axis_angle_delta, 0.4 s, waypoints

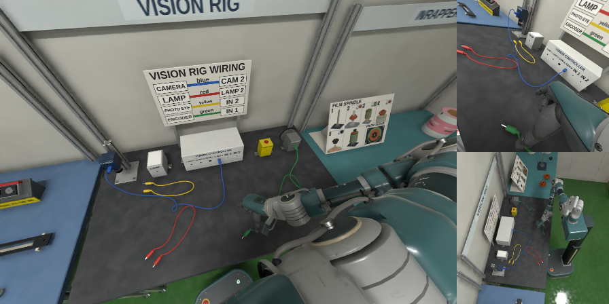R 276 -197 71, -6 25 -97, 97 24 0, 71, tips 15 -12 123, 15 105 124, 6 43 74, -10 40 66, -22 39 60. Base. Camera 119 -41 713, 57 -30 -77, -47 -88 0

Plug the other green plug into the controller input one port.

position: -1.2 0.4 -1.0; rotation: 0.21 -0.26 0.94 0.2; gripper: 5.0; thumb: 0.0 1.7 0.0; index: 0.0 -1.4 0.1; middle: 0.0 0.0 0.0; ring: 0.0 0.0 -0.1; little: 0.0 0.0 0.0
base: 0.0 0.0 0.0
